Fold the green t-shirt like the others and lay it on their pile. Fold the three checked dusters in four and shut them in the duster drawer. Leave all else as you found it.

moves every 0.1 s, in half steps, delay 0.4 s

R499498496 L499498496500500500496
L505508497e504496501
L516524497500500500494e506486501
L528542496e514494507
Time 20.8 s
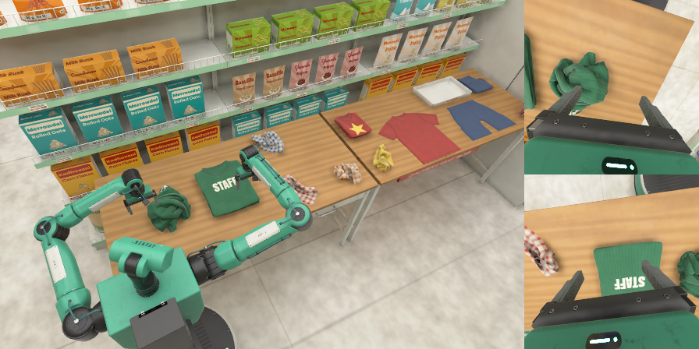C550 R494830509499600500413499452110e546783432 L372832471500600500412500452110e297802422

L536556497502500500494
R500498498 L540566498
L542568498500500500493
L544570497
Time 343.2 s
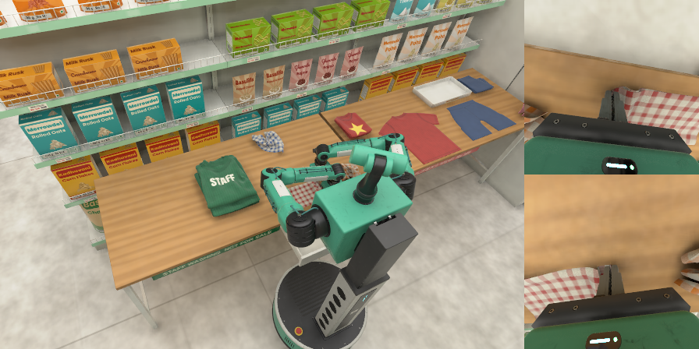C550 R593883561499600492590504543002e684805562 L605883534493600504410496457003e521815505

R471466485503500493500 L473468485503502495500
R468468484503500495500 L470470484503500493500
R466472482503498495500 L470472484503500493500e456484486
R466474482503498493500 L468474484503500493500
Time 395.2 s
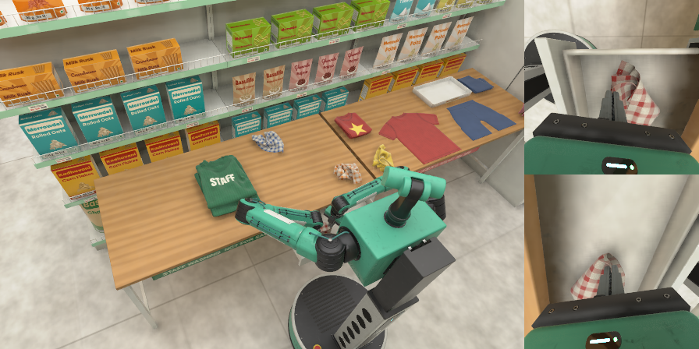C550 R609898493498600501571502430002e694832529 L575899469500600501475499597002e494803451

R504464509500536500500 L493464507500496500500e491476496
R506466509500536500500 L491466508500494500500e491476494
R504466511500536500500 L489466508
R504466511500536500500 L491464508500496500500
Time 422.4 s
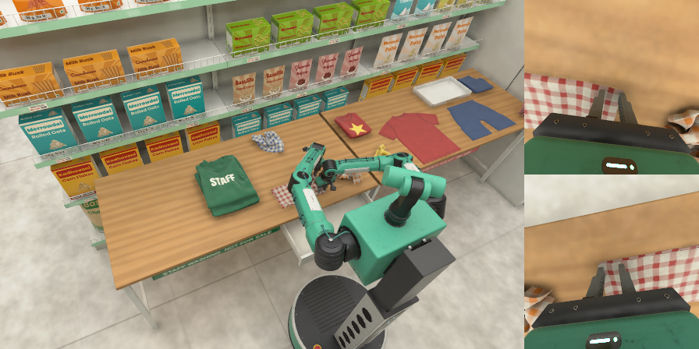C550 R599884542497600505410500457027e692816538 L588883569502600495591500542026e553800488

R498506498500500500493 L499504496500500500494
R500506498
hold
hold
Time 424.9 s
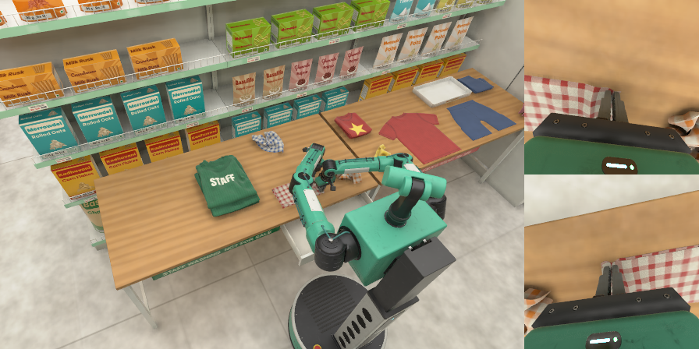C550 R598885542496600504410499457006e692816538 L588885569502600495591500542005e555801488

hold
R500506498
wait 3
R500500498502500498500 L497496496
R500496498 L497488496498500500520
R500490498502500500500 L499480496496500501500
R500482498504500501500 L505474497496500503538
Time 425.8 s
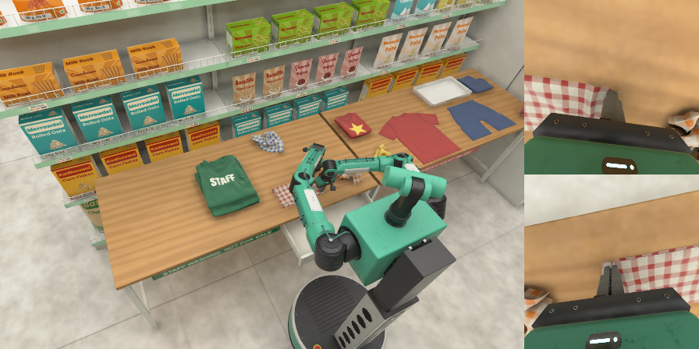C550 R599885542496600504410498457002e692816538 L589885569502600495591500542000e555801488

R497480496 L509476496495500503500
R497480496 L509484494495500503500
R495482497
R497484495 L499500496
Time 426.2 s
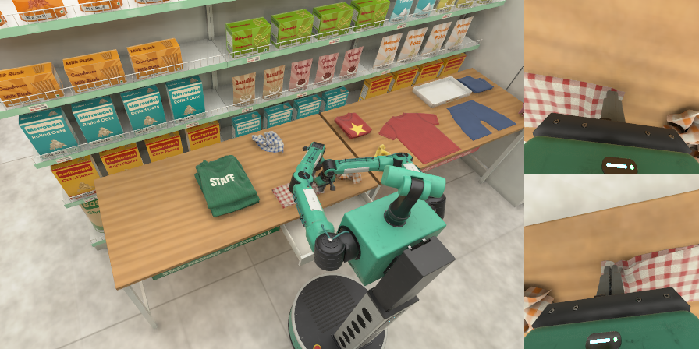C550 R599884542497600505410500457002e692816538 L589882569502600493591501542000e555800488

R497490495
hold
hold
R504510497 L502490498500502500510
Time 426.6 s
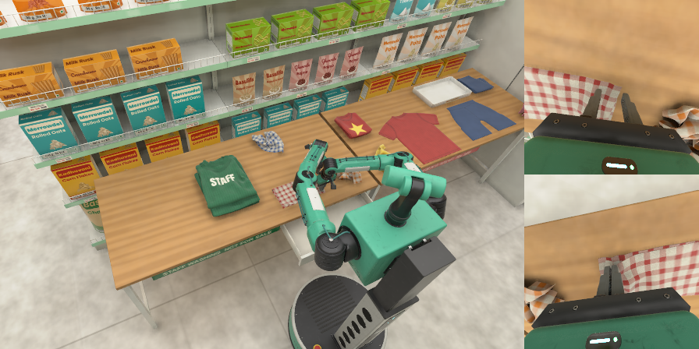C550 R598880542496600506410500457002e692815538 L590880569500600491590504542038e559799489

R505520497 L504484499502502502500
R505524497 L504486497
R504520499500500500514 L501494496
R502512500500500500512
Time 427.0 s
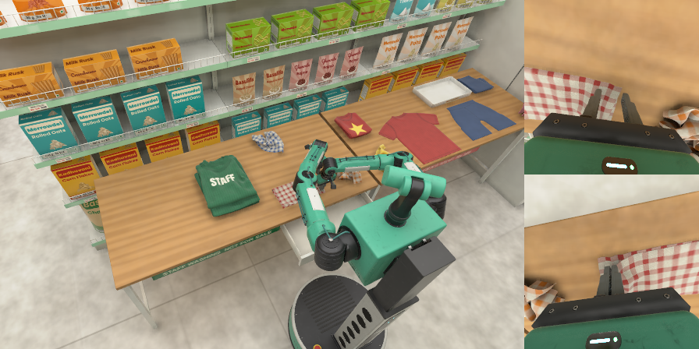C550 R598879542497600506410500457002e692814538 L590880569500600491591504542039e559799489

R500502500500500500524
R502496500
R502494500500500500510
R504486499
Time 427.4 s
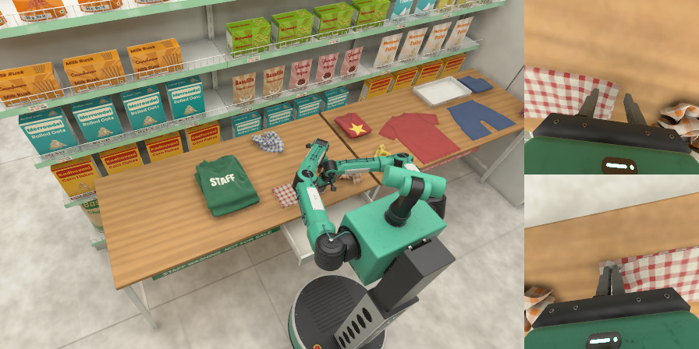C550 R599884542497600506410500457013e692816538 L591878569499600492591504542048e559798489

R504478499500500502514
R504470501497500507500
R504468501496498509500
R502478500497500507500
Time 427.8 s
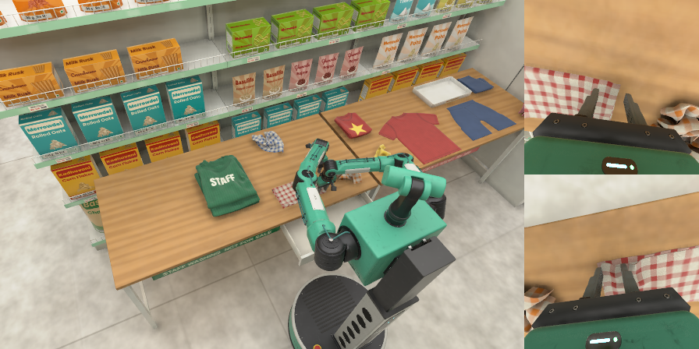C550 R599884542497600506410500457034e693816537 L591878569499600492591504542048e559798489

hold
R499498496
hold
hold
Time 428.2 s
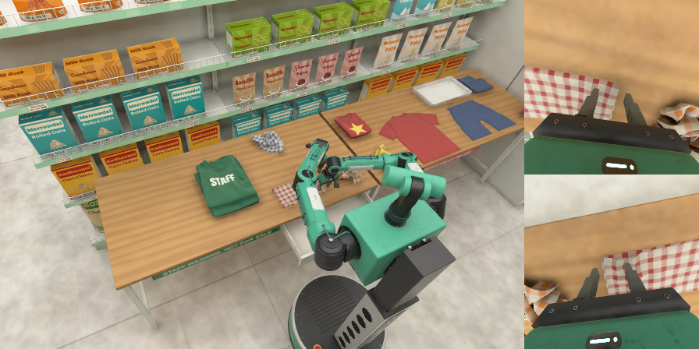C550 R601878543492600504410494457048e697814538 L591878569499600492591504542048e559798489

hold
R499510496 L499506496
R497522495500498500500 L497516496502500502500
R497528495498498500500 L497522496
R497524496e494506499 L497520496
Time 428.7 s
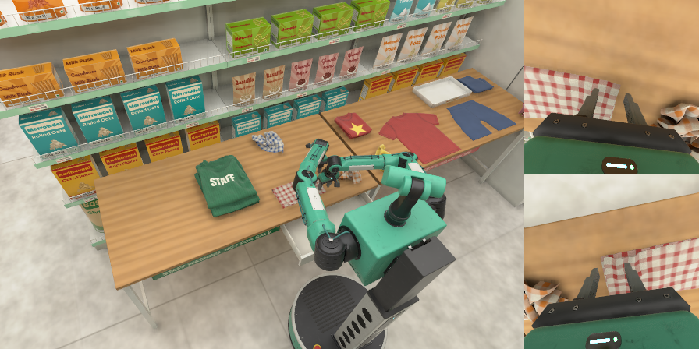C550 R601878543491600504410494457048e697814538 L591878569499600492591504542048e559798489

R500514498 L497510496
R500502498 L497502496502498500500
hold
hold
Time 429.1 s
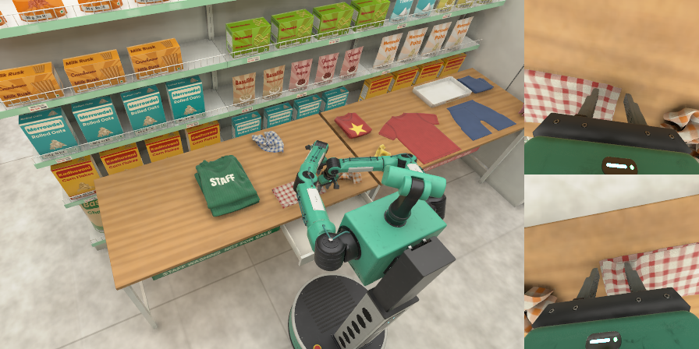C550 R600882542491600503410493456048e697816537 L591881569498600492591505542048e560800489

hold
R500500498 L499498496
R500502500500502498500 L499500496
R500502498 L499502496
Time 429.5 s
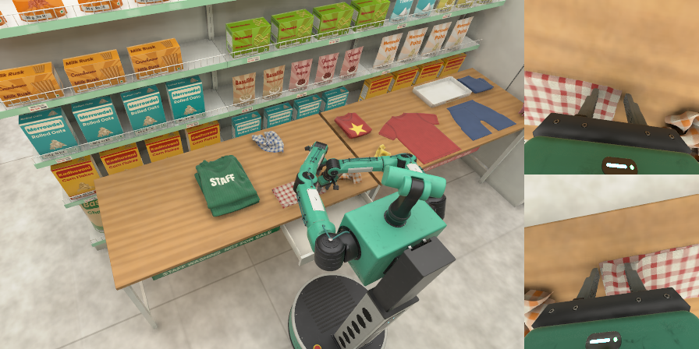C550 R600884542491600503410493456048e697816537 L590883569499600493590504542048e560801489

R500502498 L499502494
R500504498 L499502494
R500504498500500500494 L499502494498500500494
R497504496 L497504495
R495504495500500500494 L495504495500502500490
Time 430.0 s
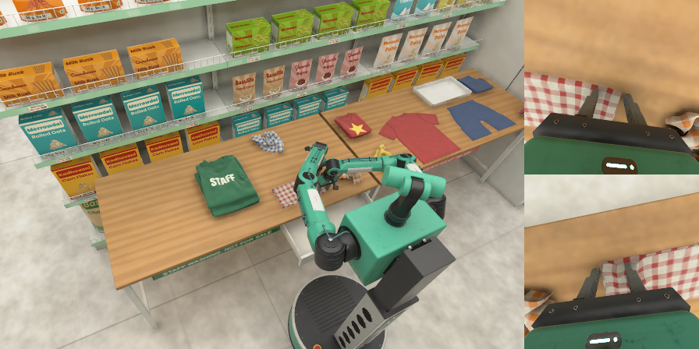C550 R600884542492600503410494457048e696816537 L590884570499600493590504542048e560802489

R493504495 L491502494
R491504494500500502490 L490504492500500502491
R489502494500500502490 L488502492500498502490
R493502495500500500497 L490502492500500500496
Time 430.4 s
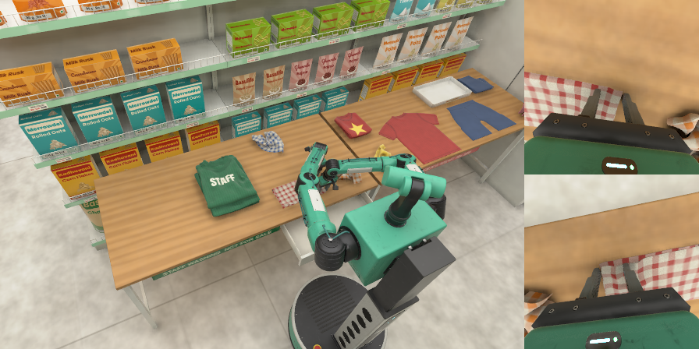C550 R600885542492600503410494457038e696817537 L590885569498600492591505542037e562802489

R493502495 L488502492
R493504495500500500494 L491502494500500500494
R493502493 L493504493
R495502495502500500494 L495502493500500500495
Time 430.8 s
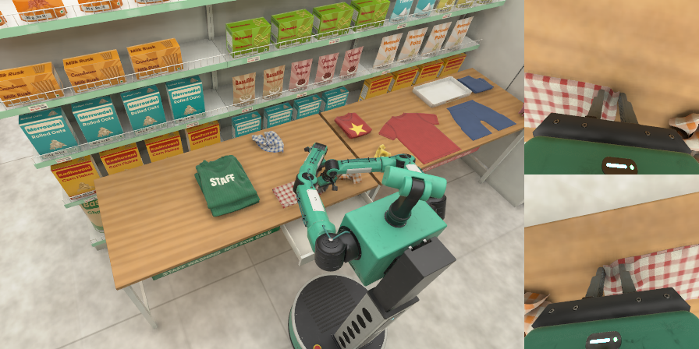C550 R599885542492600503410494457025e695817537 L589885569498600493591505542025e559802488

R493504495 L492502491
R493504495500500500495 L493502493498500500495
R495502493 L493502493
R495504495500500498495 L493502493
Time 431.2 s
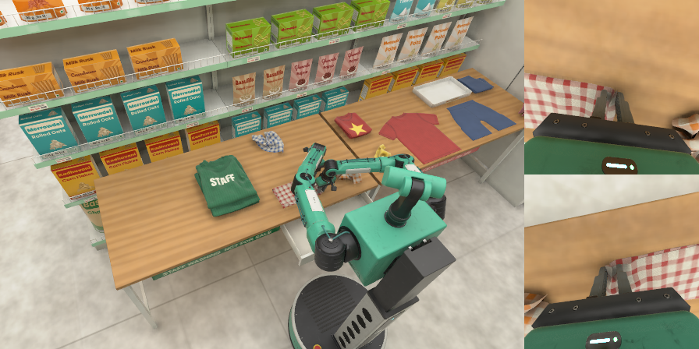C550 R598885541491600503410493457018e694817537 L588885568498600493591505542018e557802488

R493504495 L490504492
R495502495 L490502492
R497502495
R497504496
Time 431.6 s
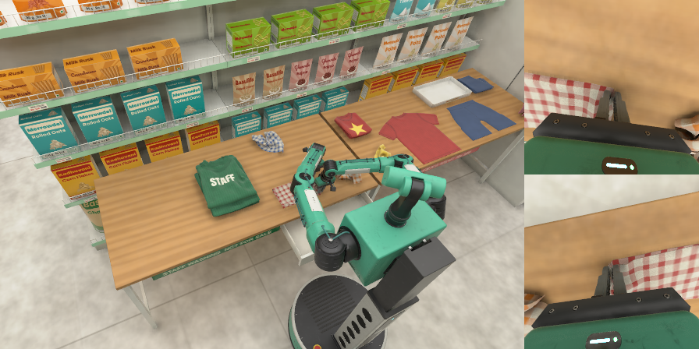C550 R597885541491600503410493457007e693818537 L587885568498600492591505542009e556802488

hold
hold
hold
R499504494 L497500496502500498500
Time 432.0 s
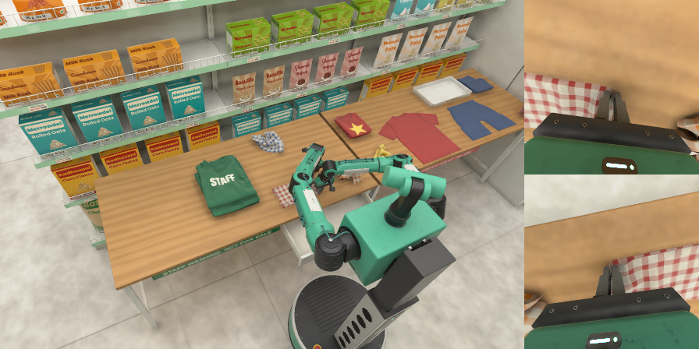C550 R596885540492600503410494457004e692818537 L586885567498600492591505542009e554802488

R499504494500498502500
R499502496 L497496496
R499498496500500500500 L497494496
R499496496502500498500 L497492495
R497492496503500495500 L497488495502498498500
R497486496 L497484495
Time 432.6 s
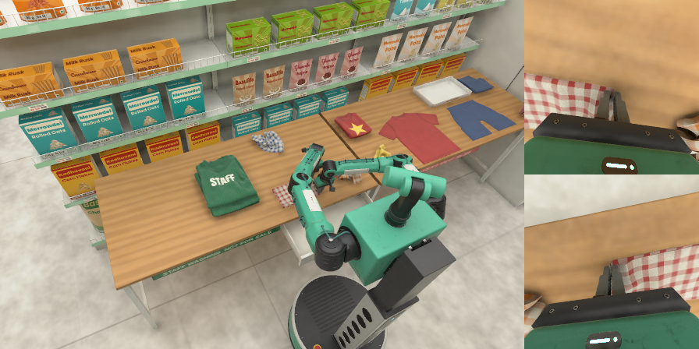C550 R596885540492600503410494457004e692818537 L585885567498600493591504542009e553802488

R497482496 L495482495500500498495
R500476498 L495476493500500498500
R498472498502500498500 L495472493502500498500
R495468495503500495500 L492468491503500495500
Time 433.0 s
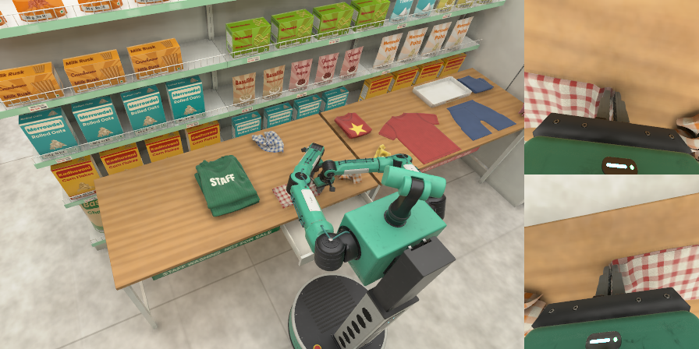C550 R595884540493600504410495456004e691818537 L585884567499600493590504542007e551801487

R493468493503500495500 L492468491
R497478495 L493478495502500498500
R500490498500502498500
R502498500
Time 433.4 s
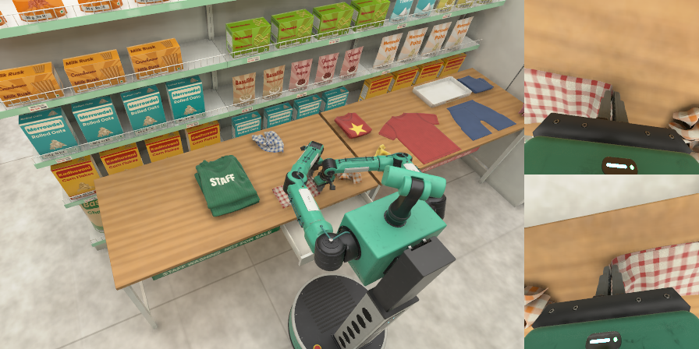C550 R595880540494600504410496457004e691816538 L584879566500600494590502543005e547798487

R500500498500500500500
hold
hold
hold
